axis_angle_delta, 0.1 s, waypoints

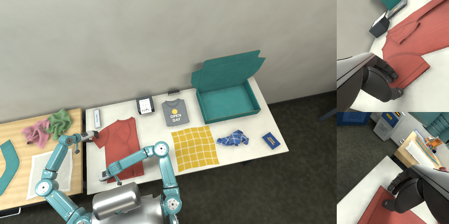R 394 149 17, 0 3 -100, 2 100 3, 24, tips 15 28 125, 21 66 125, 4 66 125. L 690 230 16, 3 -3 -100, -53 85 -4, 24, tips 15 -27 124, 21 -66 126, 4 -66 125. Base. Camera 153 -278 1344, 43 -4 -90, -21 -98 -5

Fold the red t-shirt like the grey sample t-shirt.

right position: 0.1 0.0 -0.5; rotation: 0.95 0.32 -0.04 0.1; gripper: 1.7; thumb: 0.0 0.5 0.0; index: 0.0 -0.4 0.0; middle: 0.0 -0.3 0.0
left position: 0.0 0.0 -0.4; rotation: -0.05 0.13 0.99 0.4; gripper: 1.9; thumb: 0.0 -0.4 0.0; index: 0.0 0.4 0.0; middle: 0.0 0.3 0.0
base: 0.0 0.0 0.0
